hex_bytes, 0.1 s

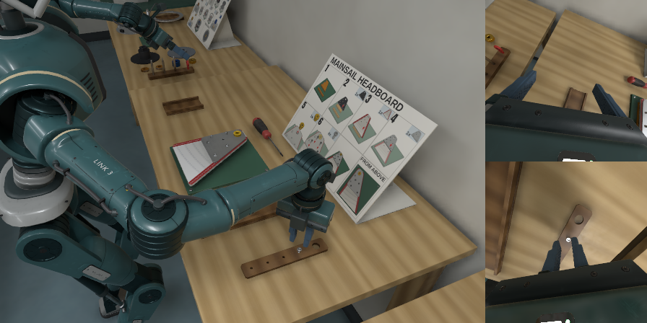R 128 649 522, -1 100 1, 89 1 -46, 22. L -230 511 1259, 60 71 37, 52 0 -85, 110. Base. Camera 1541, 0 63 77, 100 0 0

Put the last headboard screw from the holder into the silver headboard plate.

7F980A8297FF7F57EDCD9800800800800800800012800800800
